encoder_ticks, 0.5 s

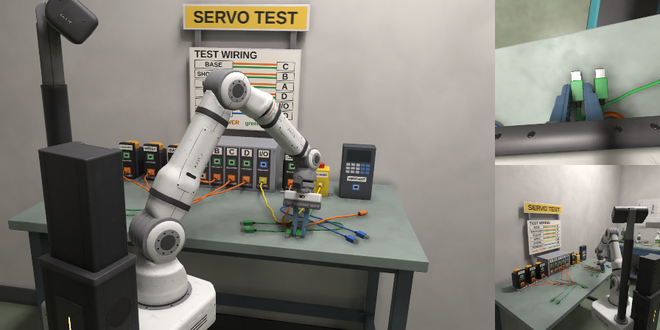R joints 25 25 108 -13 63 150, 444 -224 16, -32 -7 -95, -22 98 0, 16. Torso joints 386. Base. Camera -670 -654 557, 84 47 -27, 49 -87 2
2327,2334,3276,1900,2764,3757,16,386,0,0,2048

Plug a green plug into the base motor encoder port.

2323,2329,3260,1895,2798,3753,0,386,0,0,2048
